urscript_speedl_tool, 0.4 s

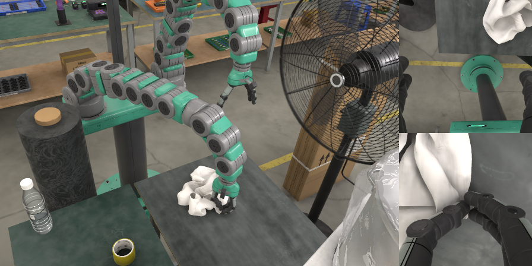R 137 970 767, -2 100 1, 95 2 -32, 0, tips 0 -3 146, 12 6 149, -12 11 147. L 173 689 1020, 0 100 0, -87 0 -48, 126, tips 0 75 145, 12 -74 147, -12 -74 147. Camera 989, 4 63 77, 100 -6 0

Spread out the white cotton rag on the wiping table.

speedl(in_tool([-0.001, -0.002, -0.019, 0.00, 0.00, 0.00]), a=5) # right
rq_move(255) # right
set_thumb([0.000, 0.000, 0.000]) # right
set_index([0.000, 0.002, -0.002]) # right
set_middle([0.000, -0.004, -0.002]) # right
speedl(in_tool([0.000, 0.000, 0.000, 0.00, 0.00, 0.00]), a=5) # left
rq_move(0) # left
set_thumb([0.000, 0.000, 0.000]) # left
set_index([0.000, 0.000, 0.000]) # left
set_middle([0.000, 0.000, 0.000]) # left
